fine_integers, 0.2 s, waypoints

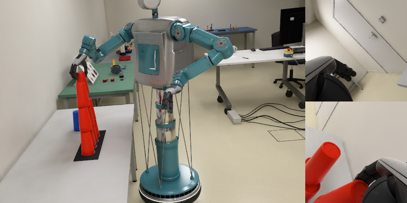R 528 -166 420, -1 0 -100, 100 5 -1, 52, tips 15 11 124, 21 78 125, 4 77 125. L 401 435 293, 45 21 -87, -78 -37 -50, 96, tips 15 12 123, 21 -106 124, 4 -106 125. Base. Camera 1474 1516 826, -64 -71 -30, -72 69 -7
52814,-16611,41957,-21671,-22729,113,5163,1490,1120,12401,2122,7830,12508,373,7736,12515,40071,43484,29269,-22539,14358,-3840,9600,1515,1197,12310,2121,-10565,12425,409,-10618,12530,0,0,0

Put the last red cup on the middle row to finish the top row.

53383,-13378,41285,-21575,-22858,-25,3667,1493,1580,12457,2115,7585,12481,380,7515,12463,40059,43471,29273,-22537,14365,-3852,9600,1515,1194,12311,2121,-10562,12426,409,-10615,12531,4,5,0
